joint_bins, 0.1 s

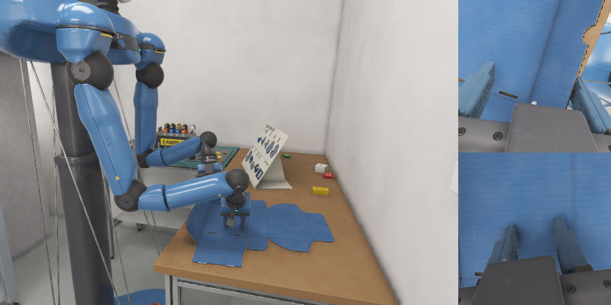R joints -8 8 98 29 -103 -81, 467 -58 20, -5 47 -88, 99 11 0, 46. L joints -11 -12 129 22 -102 -67, 366 75 65, 14 -41 -90, -99 -10 -11, 94. Torso joints 707. Base. Camera 513 -943 507, -8 96 -25, 100 9 3

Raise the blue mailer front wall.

128 128 128 128 128 128 127 130 135 122 129 123 129 255 128 128 128 128
